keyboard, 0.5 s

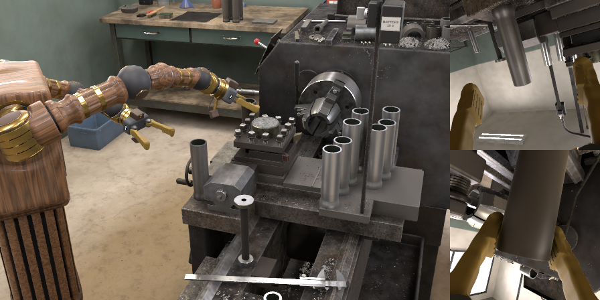R 58 674 1661, 77 57 28, -34 -1 94, 46. L -240 724 1535, 76 28 -58, 61 -1 79, 100. Camera 934, -2 45 89, 100 4 0

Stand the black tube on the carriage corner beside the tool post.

R> f13 s1 x17
